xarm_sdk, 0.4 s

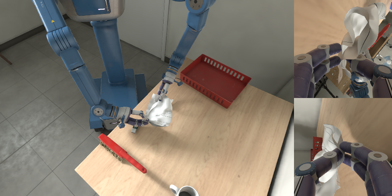R 575 187 55, 21 90 -38, 18 -41 -89, 0, tips 0 -7 146, 12 3 147, -12 3 148. L 456 285 71, 67 -49 -56, 65 4 76, 4, tips 0 10 146, 12 -10 147, -12 -11 147. Camera 997 153 799, -60 6 -80, 13 99 -2
right.set_servo_cartesian([574.9, 186.5, 54.9, -112.8, -14.3, -6.9])
right.set_gripper_position(0)
right.move_thumb(0.0, -6.5, 145.9)
right.move_index(11.5, 2.5, 146.5)
right.move_middle(-11.5, 2.7, 147.6)
left.set_servo_cartesian([456.3, 284.6, 71.2, 126.3, 20.3, 67.9])
left.set_gripper_position(25)
left.move_thumb(0.0, 10.4, 145.6)
left.move_index(11.5, -10.3, 146.6)
left.move_middle(-11.5, -10.6, 146.8)

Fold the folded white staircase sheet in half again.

right.set_servo_cartesian([575.0, 186.6, 55.0, -112.7, -14.2, -6.9])
right.move_thumb(0.0, 14.5, 133.9)
right.move_index(11.5, -11.3, 138.4)
right.move_middle(-11.5, -15.3, 138.1)
left.set_gripper_position(1)
left.move_thumb(0.0, 3.8, 145.8)
left.move_index(11.5, -2.1, 146.6)
left.move_middle(-11.5, -2.0, 146.8)
